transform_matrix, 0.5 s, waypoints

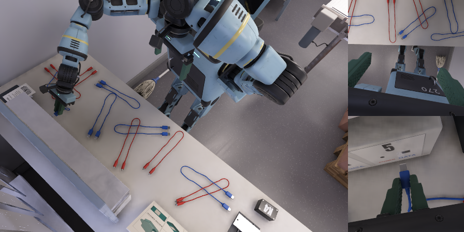R 661 -209 62, 50 10 -86, 21 -98 1, 15. L 341 133 519, 0 0 -100, 0 -100 0, 110. Base. Camera 685 452 1008, -42 -30 -86, -76 63 15
right matrix: 0.841 0.209 0.500 0.661 0.186 -0.978 0.095 -0.209 0.509 0.013 -0.861 0.062; gripper: 0.015
left matrix: 1.000 0.000 0.000 0.341 0.000 -1.000 0.000 0.133 0.000 0.000 -1.000 0.519; gripper: 0.110
base: 0.000 0.000 0.000

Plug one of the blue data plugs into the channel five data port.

right matrix: 0.832 0.217 0.511 0.673 0.182 -0.976 0.118 -0.214 0.524 -0.005 -0.852 0.060; gripper: 0.000
left matrix: 1.000 0.000 0.003 0.341 0.000 -1.000 0.002 0.133 0.003 -0.002 -1.000 0.519
